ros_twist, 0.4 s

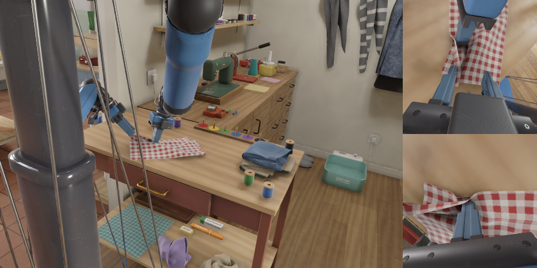R 470 152 836, -21 18 -96, 79 -55 -28, 0. L 394 218 895, 29 -59 -75, -75 -63 20, 46. Base. Camera -492 -530 1419, 82 40 -42, 46 -88 7

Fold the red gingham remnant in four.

right_twist: {linear: {x: 0.000, y: 0.000, z: 0.000}, angular: {x: 0.00, y: 0.00, z: 0.00}}
right_gripper: {position: 0.000}
left_twist: {linear: {x: 0.011, y: 0.006, z: 0.015}, angular: {x: -0.21, y: -0.29, z: -0.30}}
left_gripper: {position: 0.046}
cmd_vel: {linear: {x: 0.000, y: 0.000}, angular: {z: 0.000}}
